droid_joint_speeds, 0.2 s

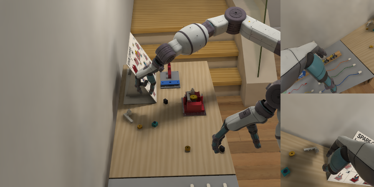R joints 149 41 -119 81 78 -57 61, 954 -287 131, 0 2 -100, 97 -25 -1, 18, tips 21 31 153, 23 84 155, 8 54 93. L joints 98 64 -12 116 74 -114 32, 613 432 350, 0 0 -100, -100 0 0, 119, tips 21 14 152, 30 -130 154, 6 -130 154. Torso joints 281. Base. Camera 872 1468 1257, 5 -84 -54, -100 -2 -7

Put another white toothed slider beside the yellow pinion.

[-0.20, -0.60, -0.09, -0.68, -0.06, -0.53, 1.03, 0.85, 0.000, 0.000, 0.000, 0.000, 0.000, 0.000, 0.000, 0.000, 0.000, 0.01, 0.00, 0.00, 0.00, 0.00, -0.01, 0.00, 0.00, 0.000, 0.000, 0.000, 0.000, 0.000, 0.000, 0.000, 0.000, 0.000, -0.002, 0.000, 0.000, 0.00]
